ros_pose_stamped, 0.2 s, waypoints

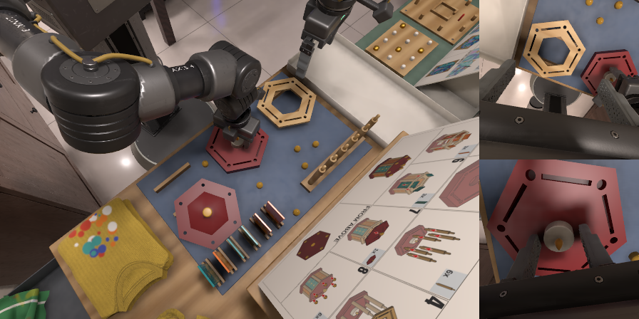R 506 -77 48, 0 0 -100, 99 15 0, 52. L 583 116 259, 0 0 -100, 0 -100 0, 110. Base. Camera 706 -321 703, -23 28 -93, 80 60 -1
right_pose: {position: {x: 0.5055, y: -0.0768, z: 0.0478}, orientation: {x: 0.650, y: 0.760, z: 0.001, w: 0.000}}
right_gripper: {position: 0.0523}
left_pose: {position: {x: 0.5834, y: 0.1160, z: 0.2588}, orientation: {x: 1.000, y: 0.000, z: 0.000, w: 0.000}}
left_gripper: {position: 0.1100}
base: {forward: 0.0000, left: 0.0000, turn_left: 0.000}

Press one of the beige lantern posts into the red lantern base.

right_pose: {position: {x: 0.5053, y: -0.0773, z: 0.0675}, orientation: {x: 0.651, y: 0.759, z: 0.001, w: 0.000}}
left_pose: {position: {x: 0.5831, y: 0.1158, z: 0.2591}, orientation: {x: 1.000, y: 0.000, z: 0.000, w: 0.000}}
